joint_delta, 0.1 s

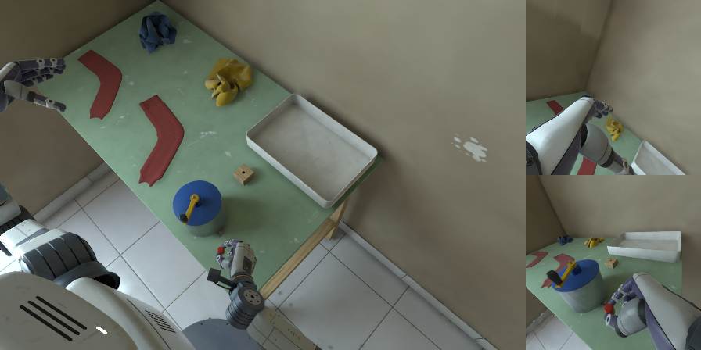R joints 42 23 -92 121 0 -52 113, 324 151 102, -18 71 -68, 97 24 0, 5, tips 14 31 124, 16 58 125, 7 44 64, -10 41 58, -21 40 52. L joints -24 51 99 124 86 -92 65, 285 550 505, 77 -42 -48, -52 -84 -10, 96, tips 15 12 123, 21 -106 124, 4 -106 125, -13 -107 122, -28 -104 102. Torso joints 750. Camera 237 -156 1064, 30 36 -88, 71 -71 -5

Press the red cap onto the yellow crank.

R550430514470569471486495t506529488i505473487m500501498r500500500l500500500 L500499500500500500499500
